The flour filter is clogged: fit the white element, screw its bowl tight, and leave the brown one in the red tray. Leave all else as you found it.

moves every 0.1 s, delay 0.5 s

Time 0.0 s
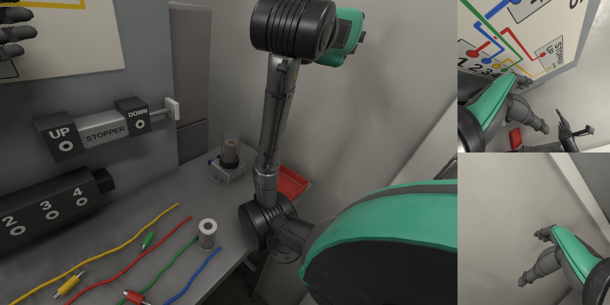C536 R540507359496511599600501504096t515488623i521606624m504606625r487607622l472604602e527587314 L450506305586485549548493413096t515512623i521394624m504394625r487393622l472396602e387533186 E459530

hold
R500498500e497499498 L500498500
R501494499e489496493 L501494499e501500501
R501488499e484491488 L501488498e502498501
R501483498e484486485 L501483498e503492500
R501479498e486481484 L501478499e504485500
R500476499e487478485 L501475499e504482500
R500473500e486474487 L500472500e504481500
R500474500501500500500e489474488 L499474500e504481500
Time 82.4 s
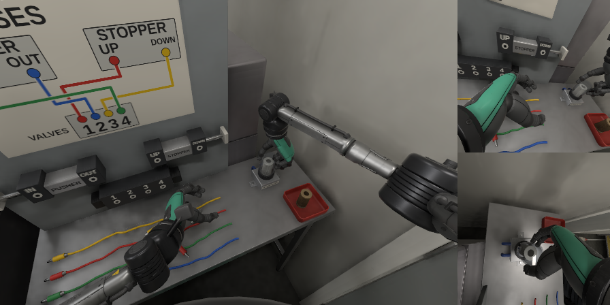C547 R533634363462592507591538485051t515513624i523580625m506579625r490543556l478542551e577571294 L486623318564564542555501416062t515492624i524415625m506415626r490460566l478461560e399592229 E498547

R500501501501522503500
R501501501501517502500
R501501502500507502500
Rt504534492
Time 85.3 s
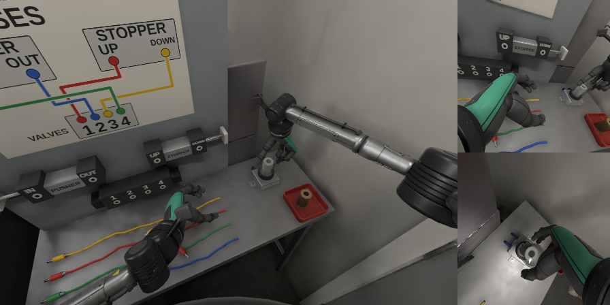C547 R533634364470591472567541562072t515503625i523590626m506590625r490541563l478540557e583566294 L486623318564564542555500416062t515492624i524415625m506415626r490460566l478461560e399592229 E498547

R497499500501462500500l501500501
R498499500501478500500l501499501
hold
R500500500500499500500
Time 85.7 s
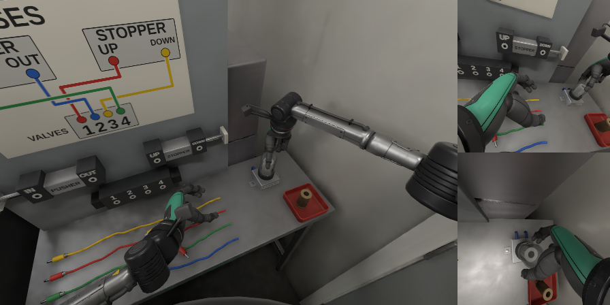C547 R532634364500591459502541591072t515503625i523590626m506590625r490541565l478540558e584564295 L486623318564564542555500416062t515492624i524415625m506415626r490460566l478461560e399592229 E498547

hold
R500500499
hold
Rt500502500i500499500m500497500
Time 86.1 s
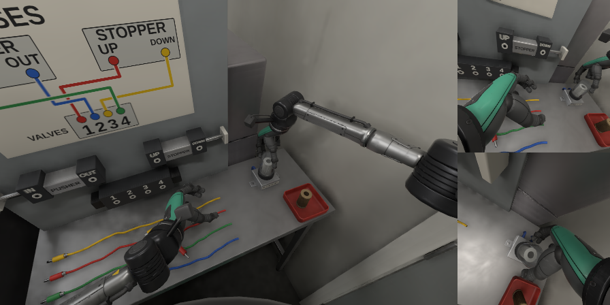C547 R532633364514591462469540586072t515503625i523590626m506590625r490540566l479539559e584563295 L486623318564564542555500416062t515492624i524415625m506415626r490460566l478461560e399592229 E498547

Rt500508500i500493500m500492500
R500500500500501500500t500511500i500489500m500488500
Rt500511500i500489500m500488500
R500500500500501500500t500498500i500489500m500488500
R500500501500501500500t500505500i500499500m500499500
R500500500500503500500t501518498i500495499m500493498r500501498l500501498
R501500499500508500500t502533494i499490498m500489496r500500497l500500497
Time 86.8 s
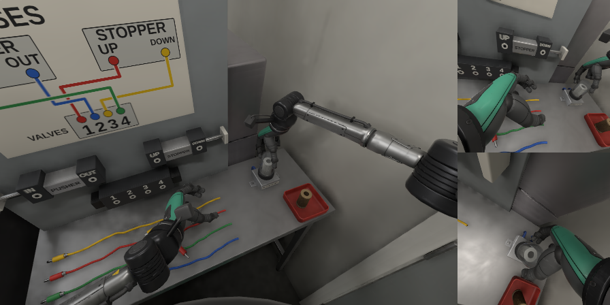C547 R532634364514591462469541586063t515507625i523586626m506585625r490540566l479539559e584564295 L486623318564564542555500416062t515492624i524415625m506415626r490460566l478461560e399592229 E498547

R502500500500514501500t503535493i499488498m500487496l501500497
R502500501499517500500t504536492i499484497m499482495r500500497l501500498
R501500501499516500500m499481495r500500497l501501498
R501500501499510500500t504534492l500500498
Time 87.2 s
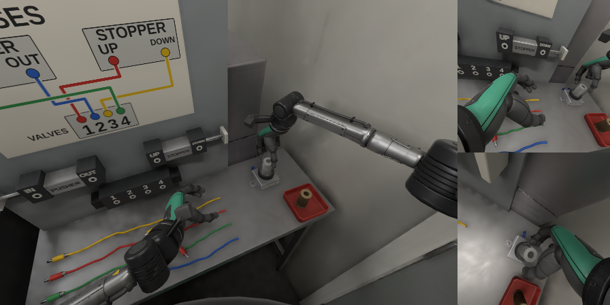C547 R532634364513591462471541587055t515508625i524578626m506578626r490540566l479539559e584564295 L486623318564564542555500416062t515492624i524415625m506415626r490460566l478461560e399592229 E498547

R500500501i498484497r500500497l500500498
hold
Rr500500497l500501498
R500500501498503499500
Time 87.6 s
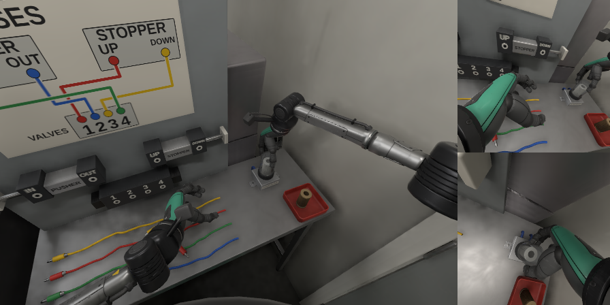C547 R532634364505592461488540591051t514512624i524578625m506579625r490540562l479539556e585564294 L486623318564564542555501416062t515492624i524415625m506415626r490460566l478461560e398592229 E498547

R502500501498519500500
R503500500498534500500r499501499l500501498e498500501
R502500500498527500500
R501500501498511500500
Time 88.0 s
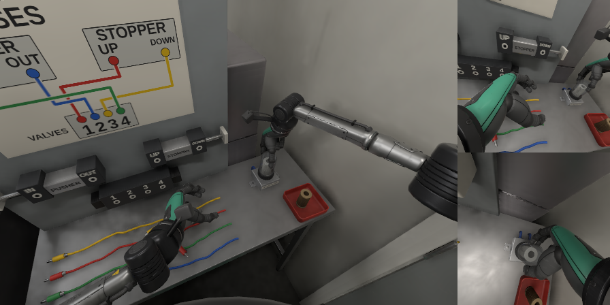C547 R532634364502592461494539592051t514512624i524578625m506579625r491540559l479540554e585565294 L486623318564564542555501416062t515492624i524415625m506415626r490460566l478461560e398592229 E498547

Rt505534492r500501499
hold
R500500501498503500500
R501500500498519500500r500502499
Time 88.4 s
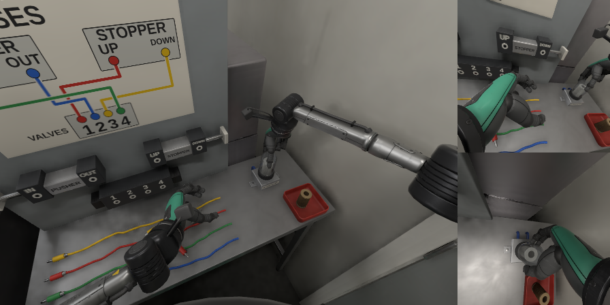C547 R532634364490592462522539589051t514512624i524578625m506579625r490540557l479541552e585565294 L486623318564564542555500416062t515492624i524415625m506415626r490460566l478461560e399592229 E498547

R502500499498534501500
R502500499498527501500
hold
hold
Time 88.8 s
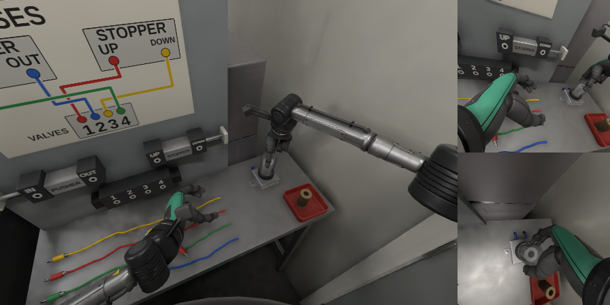C547 R533634364489592463526539588051t515512624i524578625m506579625r490541556l478541551e585565294 L486623318564564542555501416062t515492624i524415625m506415626r490460566l478461560e399592229 E498547

hold
R501501499498520501500
R502501498498536502500e493503503
R501501498498528502500
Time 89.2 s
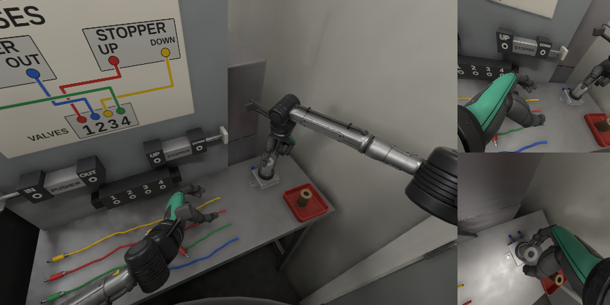C547 R533634364477592469554539575051t515512624i524578625m506579625r490543556l478541551e584566294 L486623318564564542555500416062t515492624i524415625m506415626r490460566l478461560e399592229 E498547

R500501500498511501500
hold
hold
R500501500498510502500
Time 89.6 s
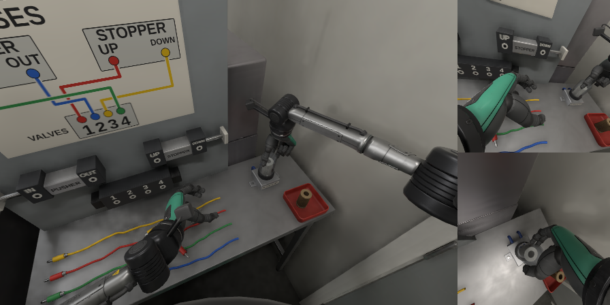C547 R533634364472592474567539564051t515512624i524578625m506579625r490543556l478541551e583567294 L486623318564564542555500416062t515492624i524415625m506415626r490460566l478461560e399592229 E498547

R500501499498518502500
R500501499499514502500
hold
hold
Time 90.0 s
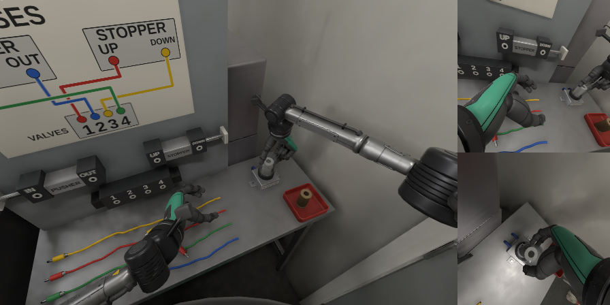C547 R533634364468592479577538552051t515512624i524578625m506579625r490543556l478541551e582567294 L486623318564564542555500416062t515492624i524415625m506415626r490460566l478461560e399592229 E498547

R500501499498520503500
R500501497498536503500
R500501498499528502500
hold
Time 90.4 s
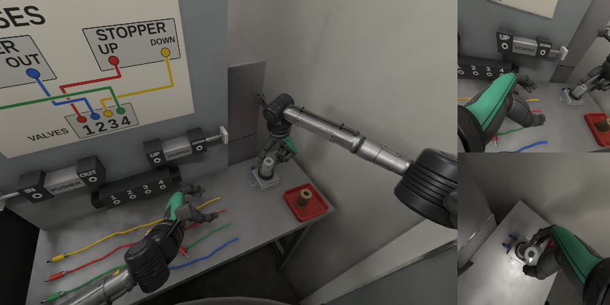C547 R533634364465592484584538538051t515512624i524578625m506579625r490543556l478541551e581568294 L486623318564564542555500416062t515492624i524415625m506415626r490460566l478461560e399592229 E498547

hold
hold
R499501498499520503500t502534492m500481494
R499501497499536503500e493504500
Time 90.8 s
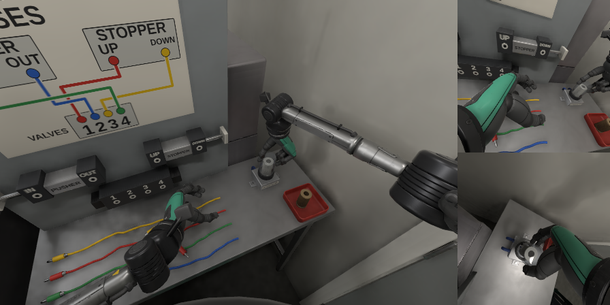C547 R533633363461592496592539510051t515512624i524578625m506579625r490543556l478541551e579570294 L486623318564564542555500416062t515492624i524415625m506415626r490460566l478461560e399592229 E498547

R499501498500528503500
hold
R499501500500502502500
hold
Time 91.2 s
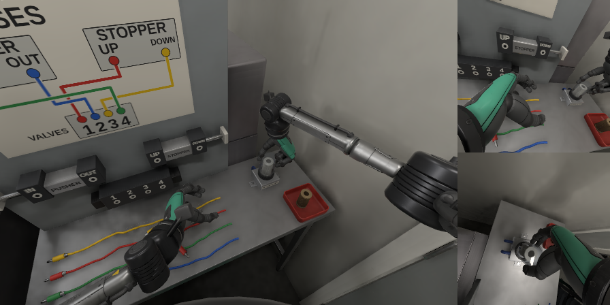C547 R533633363461592499592539504051t515512624i524578625m506579625r490543556l478541551e578570294 L486623318564564542555500416062t515492624i524415625m506415626r490460566l478461560e399592229 E498547

hold
R499501498500519503500
R498501497500535503500
R498501497500528502500
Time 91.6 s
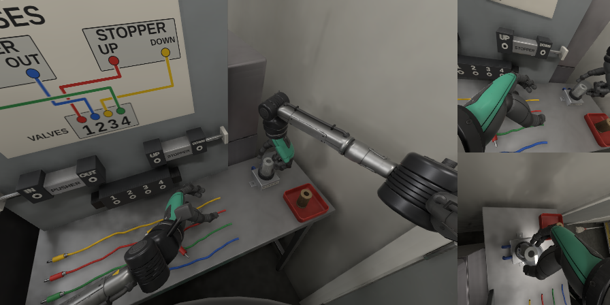C547 R533634363463592511589539474051t514512624i524578625m506579625r490543556l478541551e576571295 L486623318564564542555500416062t515492624i524415625m506415626r490460566l478461560e399592229 E498547

R499501499501511502500
hold
hold
Rt502518498i499492499m500490498
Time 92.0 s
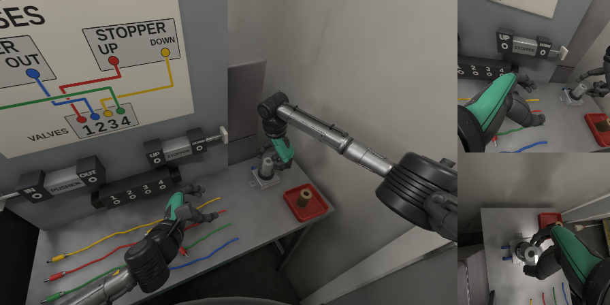C547 R533634363465592518582539459051t514512624i524578625m506579625r490543556l478541551e574572295 L486623318564564542555500416062t515492624i524415625m506415626r490460566l478461560e399592229 E498547

R499500500501499502500t500501500i500500501m500500501
R499500500501498502500t500499500i500501500m500501500
R500500500501496502500t500499500i500501500m500502500
R500500501501487502500t499498500i500501500m500502500
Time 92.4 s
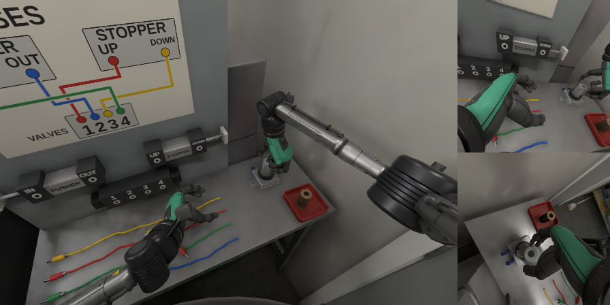C547 R533634363469592523574539445051t515512624i524578625m506579625r490543556l478541551e573572295 L486623318564564542555500416062t515492624i524415625m506415626r490460566l478461560e399592229 E498547

R501500502501474501500t499498500i500502500m500503500
R501500504501460500500t499493500i500508500m500508500r500499504l500500502e513492500
R501499505501450500500t500493500i500510500m500509500l500499503e515489501
R501499505500445500500t500495500i499508500m500506500r500498507l501498506e515490500
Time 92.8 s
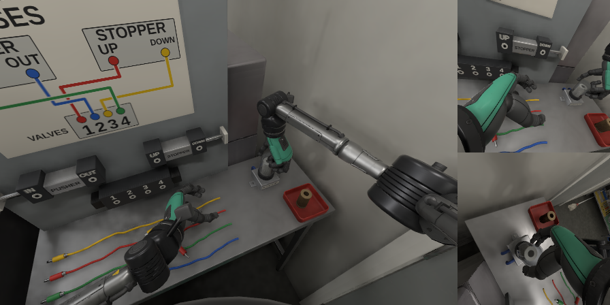C547 R533633363467592523575540448055t515510624i524580626m506581625r490543556l478541551e573572294 L486623318564564542555500416062t515492624i524415625m506415626r490460566l478461560e398592229 E498547

R500499505500444500500t501499500i500502500l500499504e513492499
R499499504501445500500r500500503e512492500
R497499503501445500500r500500502l500500502
R497499503501444500500r500500502
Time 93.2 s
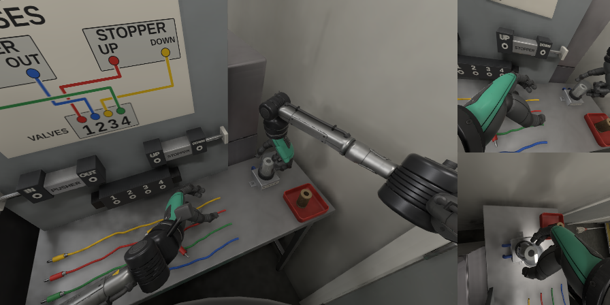C547 R533634363460591503591540493068t514504625i524588626m506588626r490542559l478541552e578570294 L486623318564564542555500416062t515492624i524415625m506415626r490460566l478461560e399592229 E498547

R496499503501444500500
R496499502501445500500r500500502l500500502
R496499501501446500500r500499501e502493503
R497500500501452500500
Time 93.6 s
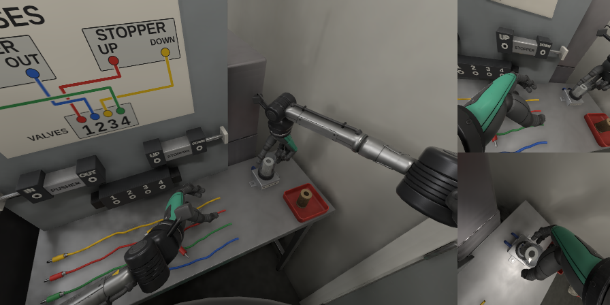C547 R533634364470591472567541562072t515503625i524590626m506590626r490541563l478540557e583566294 L486623318564564542555500416062t515492624i524415625m506415626r490460566l478461560e399592229 E498547

R498500499501462500500
R498500499500478500500
R499499500500492500500
hold
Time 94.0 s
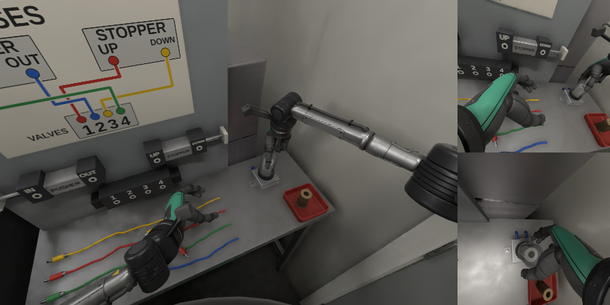C547 R532633364499591459502541591072t515503625i524590626m506590626r490541566l478539559e584564295 L486623318564564542555500416062t515492624i524415625m506415626r490460566l478461560e399592229 E498547

hold
R501500500500501500500t500502500i500499500m500497500
R501501500t500508500i500493500m500492500
R500501500500502500500t500511500i500489500m500488500
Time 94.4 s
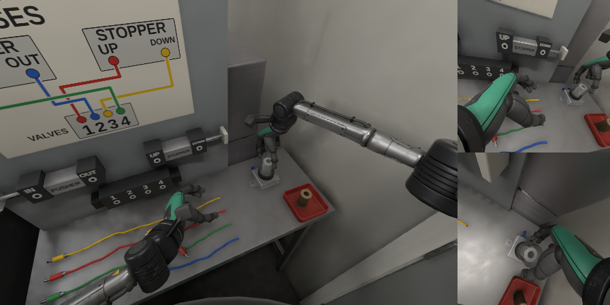C547 R532634364514591462469541586072t515503625i524590626m506590626r490540566l478540559e584563295 L486623318564564542555500416062t515492624i524415625m506415626r490460566l478461560e399592229 E498547

Rt500511500i500489500m500488500
R500499500500501500500t500498500i500489500m500488500
R500500500500502500500i500494500m500499500
R500500500500508500500t501506500i499497500m500496499
R501500499500514500500t501522498i499494499m500492497r500501498l501500498
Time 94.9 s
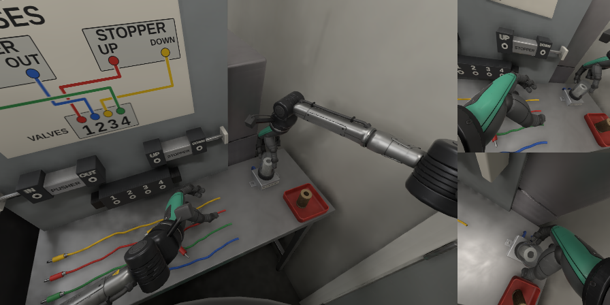C547 R532634364514591462470541586060t515508625i524584626m506583626r490540566l478540559e584564295 L486623318564564542555500416062t515492624i524415625m506415626r490460566l478461560e399592229 E498547

R502499499500517500500t503535494i498488497m500486495r500500497
R502499500500516500500t503536493i498486497m499484495l501500497
R501500501499510500500t503535492i498483496m499480494r500500497
R501500501499504500500i498482496m499479494r500500497l501500498
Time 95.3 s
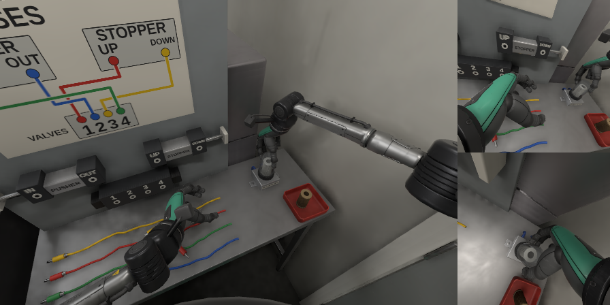C547 R532634364511591461475541588055t515507625i524577626m506578626r490540566l478540559e584564295 L486623318564564542555500416062t515492624i524415625m506415626r490460566l478461560e399592228 E498547

Rl500500498
Ri498483497r500500497l500500498
R501499500499503500500
R502500500498519500500m500480494r500501497l500501498
